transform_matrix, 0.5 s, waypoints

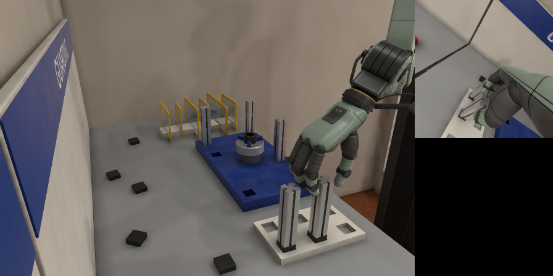R 540 364 164, 0 0 -100, 99 10 0, 46, tips 19 24 149, 27 89 150, 5 89 150, -16 89 145. Base. Camera 900 873 532, -20 -89 -41, -97 23 -4
matrix: -0.102 0.995 -0.001 0.540 0.995 0.102 -0.001 0.364 -0.001 -0.001 -1.000 0.164; gripper: 0.046; thumb: 0.019 0.024 0.149; index: 0.027 0.089 0.150; middle: 0.005 0.089 0.150; ring: -0.016 0.089 0.145
base: 0.000 0.000 0.000

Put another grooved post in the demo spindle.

matrix: -0.102 0.995 0.000 0.540 0.995 0.102 -0.001 0.363 0.000 0.000 -1.000 0.154; gripper: 0.045; thumb: 0.020 0.024 0.149; index: 0.027 0.088 0.150; middle: 0.005 0.088 0.150; ring: -0.016 0.088 0.145
